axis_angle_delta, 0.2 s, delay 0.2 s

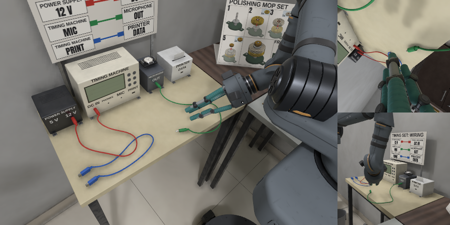R 467 34 77, 41 71 -58, -28 -50 -82, 24. Camera 138 429 633, 50 -44 -75, -59 -80 7

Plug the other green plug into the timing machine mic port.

position: -1.7 0.5 -1.8; rotation: 0.00 0.03 1.00 8.1
